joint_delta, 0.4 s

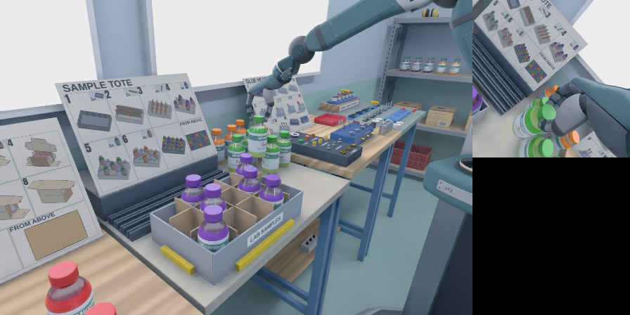R joints 56 23 98 22 0, 410 -494 187, 0 0 -100, 55 -83 0, 28, tips 15 25 124, 22 68 125, 4 67 125. Torso joints 610. Base. Camera 888 293 412, -42 -83 -37, -90 44 3

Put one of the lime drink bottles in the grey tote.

R481469446584498485t502521494i499487496m500494498 B500500500
